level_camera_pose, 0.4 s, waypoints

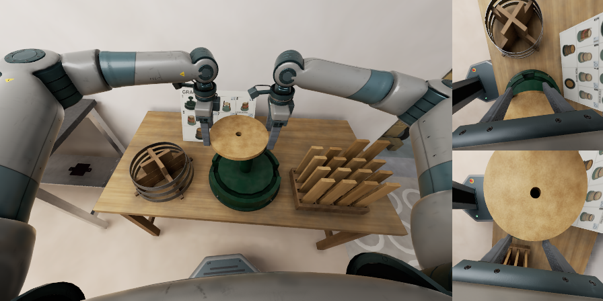R 163 472 435, 1 100 0, 8 0 100, 81. L -68 473 452, -3 100 0, 7 1 100, 81. Base. Head -5 52. Camera 787, 0 79 62, 100 0 0
R541618359501600500508500600081 L483618363497600500507501600081 B500500500 E500500

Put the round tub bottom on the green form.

R551622358500600500508500600080 L497622363500600500507500600080
